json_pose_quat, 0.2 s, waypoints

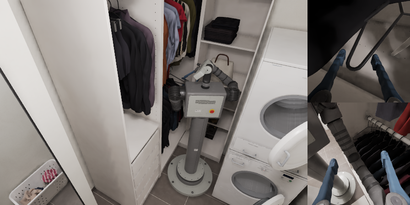R 354 79 1142, -47 73 -50, 79 60 13, 124. L 743 93 874, 91 22 -35, 33 12 94, 75. Camera -1323 350 2230, 77 4 -63, 4 -100 -1
{"right": {"position": [0.354, 0.079, 1.142], "rotation": [0.421, -0.354, -0.789, -0.273], "gripper": 0.124}, "left": {"position": [0.743, 0.093, 0.874], "rotation": [0.362, 0.495, 0.655, 0.441], "gripper": 0.075}}

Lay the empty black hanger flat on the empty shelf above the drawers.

{"left": {"position": [0.733, 0.088, 0.894], "rotation": [0.407, 0.474, 0.588, 0.514]}}
